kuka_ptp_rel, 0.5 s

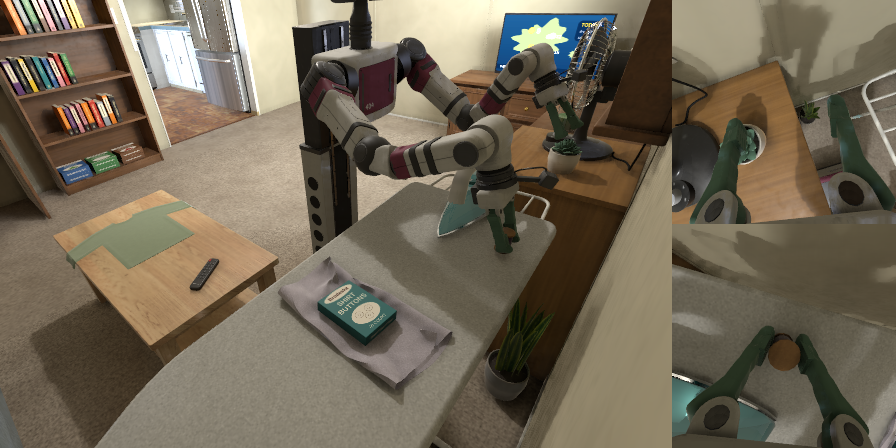R joints 58 34 54 -150 95 -4, 631 -294 921, 34 1 -94, 2 -100 0, 25. L joints 50 8 101 12 -109 13, 605 193 990, 61 -11 -78, -11 -99 5, 100. Torso joints 685. Camera 765 -923 1367, -56 60 -57, 76 65 -6

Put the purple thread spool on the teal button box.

R: PTP_REL {A1 1.24, A2 0.46, A3 0.22, A4 0.17, A5 1.51, A6 0.21}
R: GRIP(16.9)
